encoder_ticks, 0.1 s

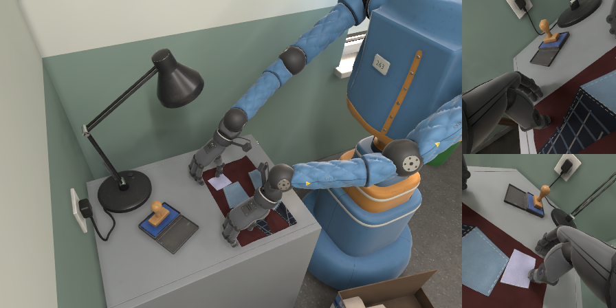R joints 61 3 -58 37 25 -46 38, 703 -106 17, -1 1 -100, 100 3 -1, 42, tips 17 17 124, 26 76 125, 6 76 125, -15 76 121. L joints 53 1 -36 44 8 -52 31, 696 125 17, -1 0 -100, -100 -2 1, 42, tips 17 -17 124, 26 -76 125, 6 -76 124, -15 -77 121. Torso joints 336. Camera 939 585 824, -30 -65 -69, -91 41 1
2744,2085,1389,2469,2333,1524,2476,42,17,17,124,26,76,125,6,76,125,-15,76,121,2654,2063,1639,2544,2141,1455,2402,42,17,-17,124,26,-76,125,6,-76,124,-15,-77,121,336

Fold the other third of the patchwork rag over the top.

2748,2071,1391,2434,2335,1545,2467,41,17,19,124,26,75,125,6,74,125,-16,76,121,2660,2055,1638,2514,2138,1476,2402,41,17,-19,124,26,-74,125,6,-75,124,-15,-75,121,336
